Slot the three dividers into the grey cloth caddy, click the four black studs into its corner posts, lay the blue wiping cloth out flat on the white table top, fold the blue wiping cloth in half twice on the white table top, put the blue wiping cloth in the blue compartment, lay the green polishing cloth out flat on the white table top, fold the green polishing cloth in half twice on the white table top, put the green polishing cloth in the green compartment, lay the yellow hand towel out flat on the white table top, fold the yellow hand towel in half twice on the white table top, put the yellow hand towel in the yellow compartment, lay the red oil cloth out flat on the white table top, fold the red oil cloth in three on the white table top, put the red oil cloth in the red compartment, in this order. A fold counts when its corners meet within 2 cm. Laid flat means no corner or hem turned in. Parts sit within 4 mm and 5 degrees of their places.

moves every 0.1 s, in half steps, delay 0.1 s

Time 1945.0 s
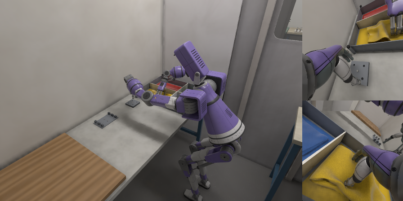C532 R520733644499600499443499418073t515503625i521590625m504591625r487590622e603672658 L453715620500599490499490401070t515496625i521411625m504411625r487410622e491677542

Rt501511500m500496500r500497500
R500502500t500505499i500495500m500495500r500495500
Rm500495500r500494500
Ri500497500m500495500r500493500
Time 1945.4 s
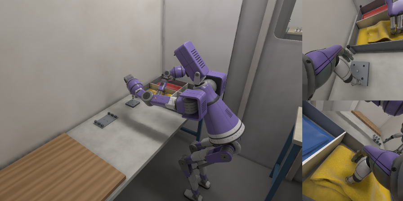C532 R521733644499600499443499418058t515513625i521584625m504587625r487585622e603672658 L453715620500599490499490401070t515496625i521411625m504411625r487410622e491677542

Ri500497500m500495500
Ri500497500r500496500
Rt500501500r500497500
Rm500497500
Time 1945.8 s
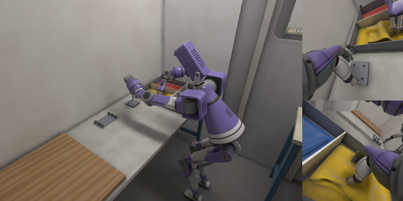C532 R521733644499600499443499418055t515512624i521581625m504583625r487578622e603672658 L453715620500599490499490401070t515496625i521411625m504411625r487410622e491677542

Ri500498500r500498500
hold
R503500497
R505500497r500499500
hold
R505502497m500498500r500499500
